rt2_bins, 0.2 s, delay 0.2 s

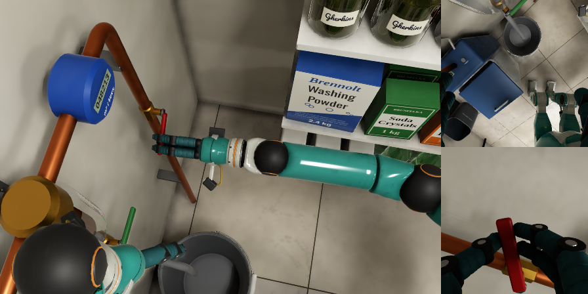R 774 176 792, 68 73 -6, -26 31 92, 10, tips 0 -20 146, 12 6 146, -12 8 147. L 519 319 1033, 0 0 -100, 0 -100 0, 126, tips 0 75 145, 12 -74 147, -12 -74 147. Camera 406 205 1636, 32 -14 -94, -54 -84 -6

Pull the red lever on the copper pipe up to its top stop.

0 127 129 137 153 150 127 255 128 128 128 128 128 128 128 128 128 128 128 128 128 128 128 0 128 128 128 128 128 128 128 128 128
